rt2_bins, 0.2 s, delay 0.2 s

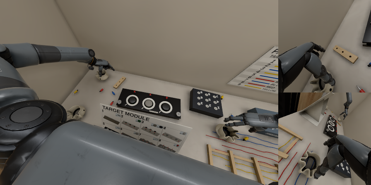R 391 -469 133, 0 0 -100, 8 100 0, 96, tips 17 -13 122, 29 102 125, 6 107 125, -13 40 67. L 569 438 112, 0 0 -100, -85 52 0, 71, tips 17 12 122, 29 -106 124, 6 -44 74, -13 -40 67. Base. Head 17 57. Camera 117 20 666, 52 16 -84, 29 -96 0

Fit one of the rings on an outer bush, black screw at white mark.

0 128 128 128 128 128 128 0 128 128 128 128 128 128 128 128 128 128 128 128 134 152 125 128 127 145 68 128 128 128 128 128 128 128 128 128 128 128 128 128 128 128 128 128
